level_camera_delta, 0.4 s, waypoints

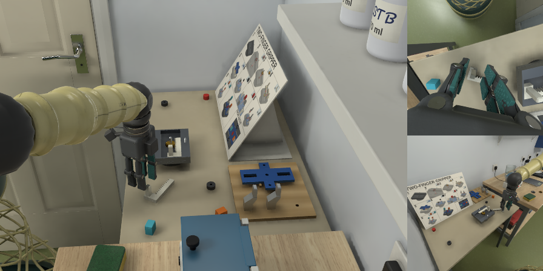R -164 755 901, 0 100 0, 47 0 88, 36. Camera 774, 0 57 82, 100 0 0

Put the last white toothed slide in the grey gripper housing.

R501532499
